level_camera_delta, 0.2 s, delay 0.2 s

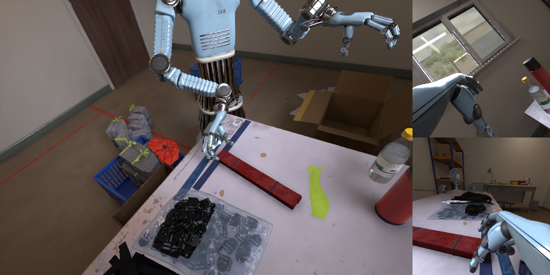R -26 635 564, 42 81 -41, -69 0 -72, 83, tips 16 39 127, 26 139 128, 6 139 127, -9 63 72, -20 61 62. L 497 359 711, 28 91 -31, -60 42 68, 108, tips 16 -23 126, 25 -155 127, 6 -155 127, -11 -156 122, -28 -156 103. Camera 1404, -11 70 71, 99 15 0

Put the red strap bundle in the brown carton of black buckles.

R507525494500500500501t499499500i500500499m501500500r500500499l501500500 L500500500
